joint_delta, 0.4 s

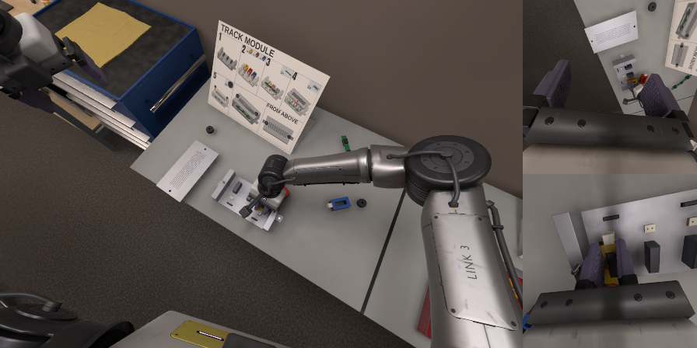R joints 84 6 -121 98 -78 54 -81, 353 44 56, -34 10 -94, 28 96 0, 19. L joints -11 109 24 120 108 -84 -99, 400 416 424, 15 0 -99, 70 -71 11, 94. Torso joints 438. Base. Head 14 69. Camera 214 14 712, 35 9 -93, 25 -97 0

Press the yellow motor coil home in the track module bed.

R500501502501500501499500 L501501501499501499500500 B500500500
